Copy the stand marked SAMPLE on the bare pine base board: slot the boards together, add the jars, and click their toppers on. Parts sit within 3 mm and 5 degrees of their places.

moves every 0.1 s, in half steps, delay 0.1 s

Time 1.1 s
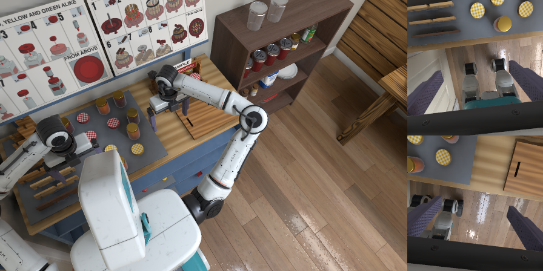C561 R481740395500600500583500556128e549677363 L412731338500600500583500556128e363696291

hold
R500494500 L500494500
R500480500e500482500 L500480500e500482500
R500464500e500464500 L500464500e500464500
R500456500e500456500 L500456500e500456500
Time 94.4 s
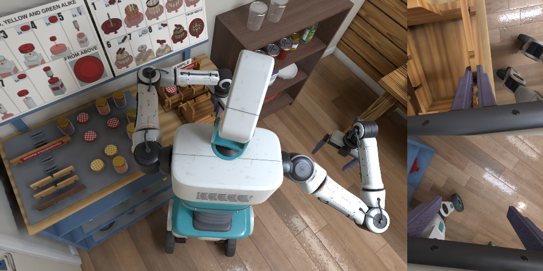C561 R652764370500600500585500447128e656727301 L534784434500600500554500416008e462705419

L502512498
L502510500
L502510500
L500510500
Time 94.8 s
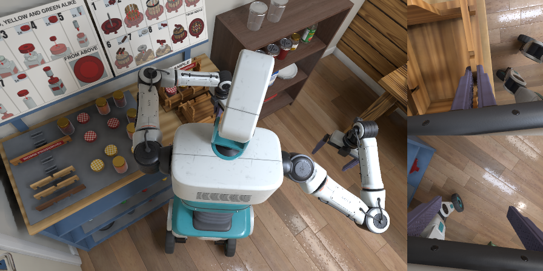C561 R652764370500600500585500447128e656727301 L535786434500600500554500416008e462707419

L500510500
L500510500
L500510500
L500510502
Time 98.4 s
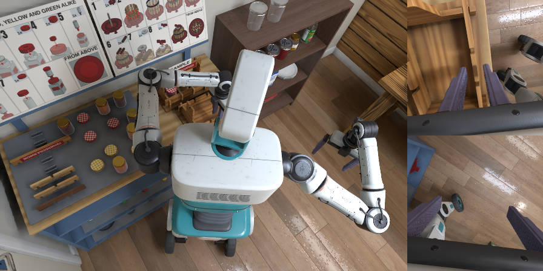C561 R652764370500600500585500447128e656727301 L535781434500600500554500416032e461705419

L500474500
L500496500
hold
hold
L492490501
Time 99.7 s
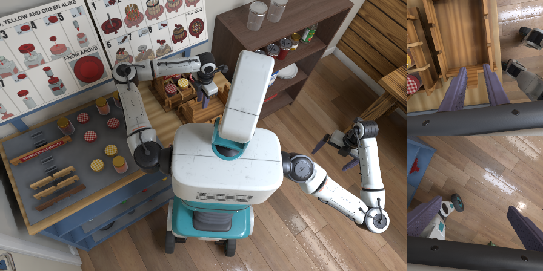C561 R652764370500600500585500447128e656727301 L510762435500600501554500416032e435696410

L402500480
L402500478
L402498476e423502436
L403500472
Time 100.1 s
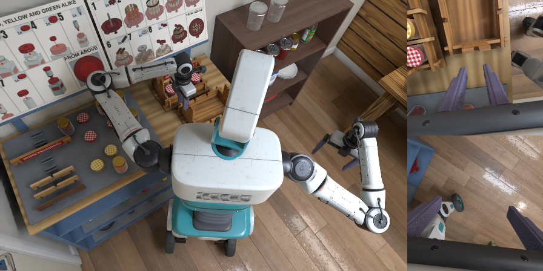C561 R652764370500600500585500447128e656727301 L488762430500600500554500416032e416698398

L403506470
L405512470
L405518470
L407522468
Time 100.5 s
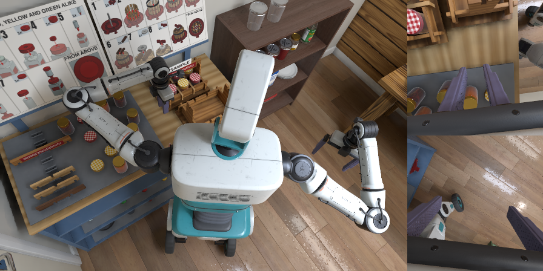C561 R652764370500600500585500447128e656727301 L467763424500600501554500416032e402702380

L407524466
L410524465
L412526463
L412526461
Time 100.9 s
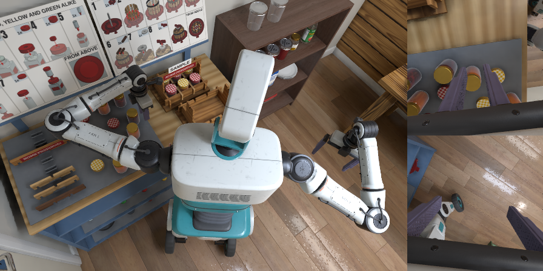C561 R652764370500600500585500447128e656727301 L446769417500600500554500416032e394706359

L413524457
L413520451
L416518447e500512403
L416516445
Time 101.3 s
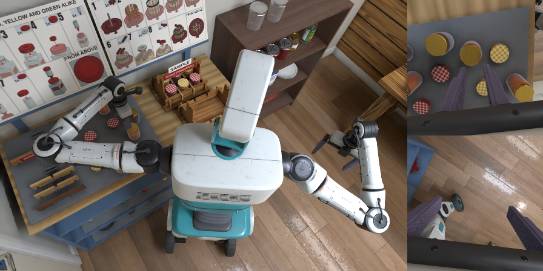C561 R652764370500600500585500447128e656728301 L427774407500600500554500416032e392708337

L418514446e513514411
L420512444
L422510442
L420510442e523508428
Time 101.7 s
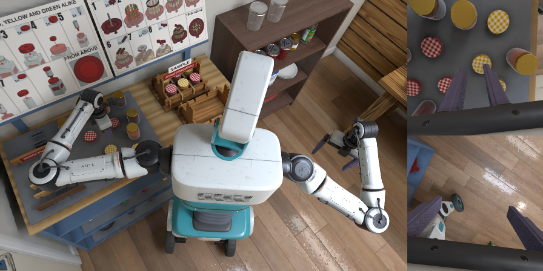C561 R652764370500600500585500447128e656728302 L409777395500600500554500416032e395710318

Re498494498 L419512442
L419514440e525506447
L419512440
L419512440
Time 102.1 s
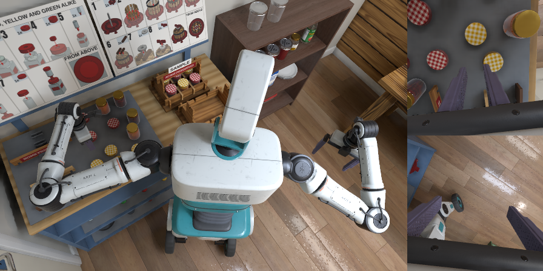C561 R652764370500600500585500447128e656728302 L391780382500600500554500416032e401712306

L419510440e520504466
L421516440
L423520440
L423524438
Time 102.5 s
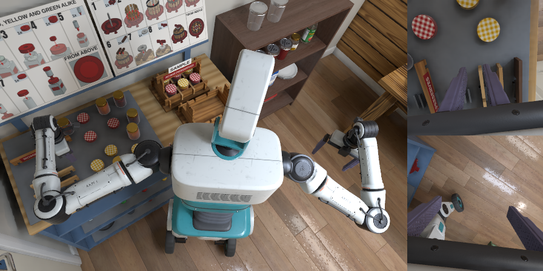C561 R652764370500600500585500447128e656727301 L373783368501600500554500416032e404712299

L427526439e510508487
L436524448
L450518462
L468510478
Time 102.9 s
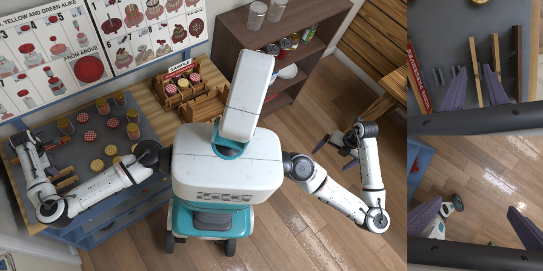C561 R652764370500600500585500447128e656727301 L358788356501600500554500416032e405713298

L487504492
hold
hold
L500514500500502500500
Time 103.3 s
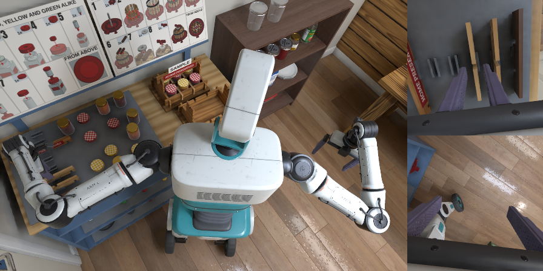C561 R652764370500600500585500447128e656727301 L356789354500600500554500416032e405713298

L500530502
L498546502
L498556502
L498548500e500518504
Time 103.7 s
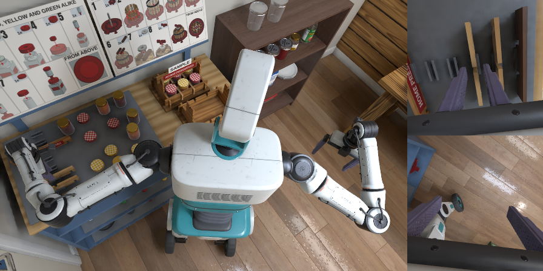C561 R652764370500600500585500447128e656727301 L356797355500600500553500415032e404715300

L500532500
L500516500
hold
hold
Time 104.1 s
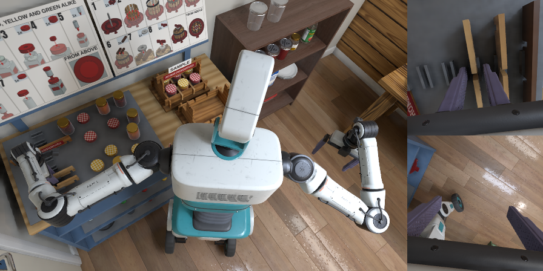C561 R652764370500600500585500447128e656727301 L355803355500600500553500415032e404717301

L500500500500500500468
hold
hold
hold
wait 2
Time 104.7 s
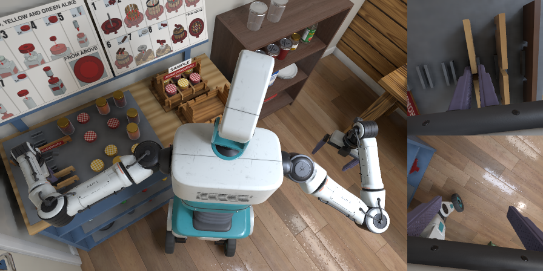C561 R652764370500600500585500447128e656727301 L355803355500600500553500415008e404717301

hold
hold
L500490500
L500480500
L500476500
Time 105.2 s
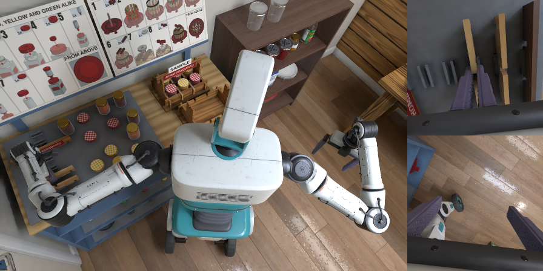C561 R652764370500600500585500447128e656727301 L355801355500600500553500415008e404716300

L500476500
L498466502
L499454506
L503434512500498500500
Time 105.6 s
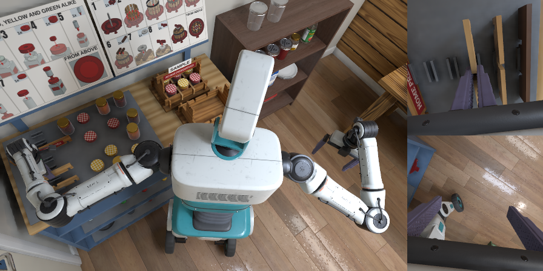C561 R652764370500600500585500447128e656727301 L355793355500600500553500415008e405714300

L507420521500494500500e498486502
L532432536500492500500
L558454553500490500500
L571468561500490498500
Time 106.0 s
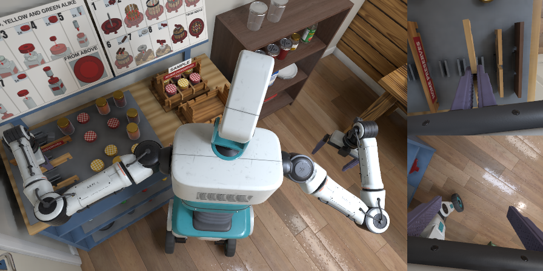C561 R652764370500600500585500447128e656728301 L362779363499600501558501419008e404711300

L575476560500492498500
L575480560500490498500e487502523
L575482560500486498500
L575484562500482498500
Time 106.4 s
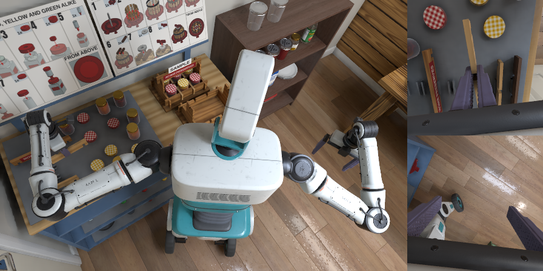C561 R652764370500600500585500447128e656727301 L378774376499600500565501424008e402710304

L575486560500476498500
L575488560500474498500e479502544
L576488558500474498500
L578488558500474498500
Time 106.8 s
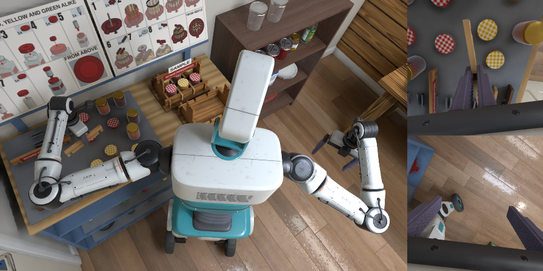C561 R652764370500600500585500447128e656728302 L395771389500600500578500437008e397710314

L580488558500474500500
L580490556500476500500
L580488556500476498500
L580488556500474498500
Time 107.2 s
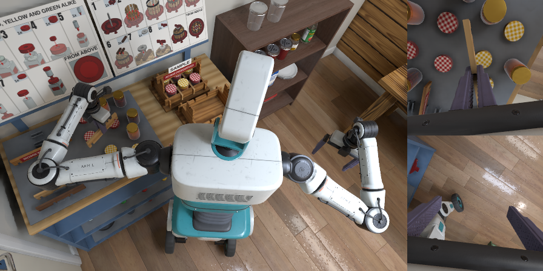C561 R652764370500600500585500447128e656728302 L413768401499600500588500453008e393708329

L580486556502472498500
L582486554502472498500
L584486551500470500500
L585484547500470500500e509486594
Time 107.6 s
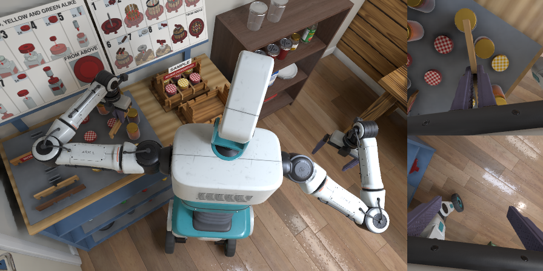C561 R652764370500600500585500447128e656728302 L431765413499600500596501473008e392707349

L587482543500470498500
Re500496498 L588482537500468498500e522484587
L589482533500468498500
L591480533502470498500
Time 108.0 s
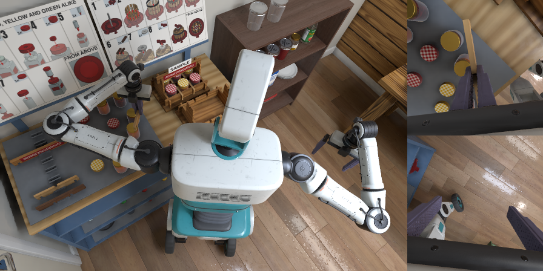C561 R652764370500600500585500447128e656727301 L450761421499600500600501496008e397704369

L593484532502470498500
L595486530500470500500
L595488530500470500500
L593492532500470498500e557482574
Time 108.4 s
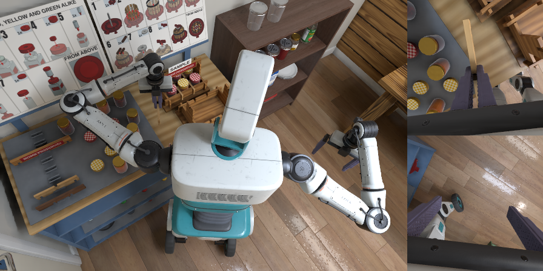C561 R652764370500600500585500447128e656727301 L471758428499600500598501519008e408701389

L591496533502472498500
L591500531502476498500
L591504529500478498500
L593504532502478498500
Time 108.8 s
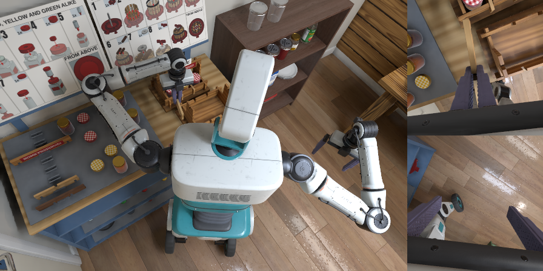C561 R652764370500600500585500447128e656726301 L491758435499600499593501537008e424698404

L595506534502478500500e582490550
L594506536502478500500
L590506539502480498500
L585516543502488498500
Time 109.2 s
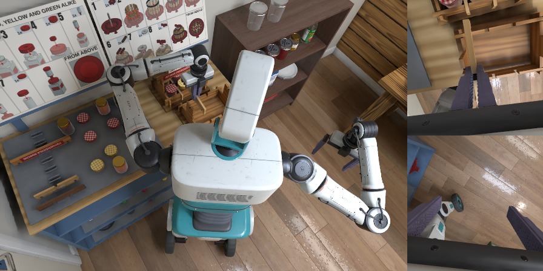C561 R652764370500600500585500447128e656727301 L512760442499600500585501552008e443697414

L581528544
L577542542
L570554541
L551570530e557530509
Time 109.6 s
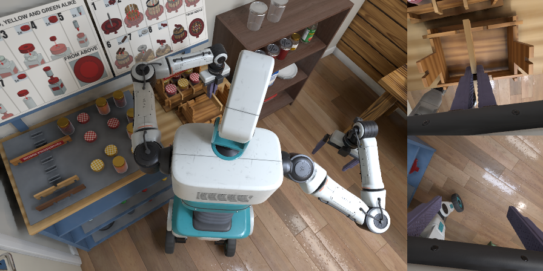C561 R652764370500600500585500447128e656727301 L529768451499600500584501554008e462702419

L532580520
L513572512
L499554506
L498530502
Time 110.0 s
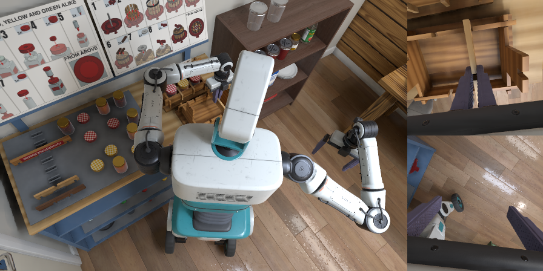C561 R652764370500600500585500447128e656727301 L533783454499600500584500554008e467709419

L498510500
hold
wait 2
L498502504
L497502506498500500500
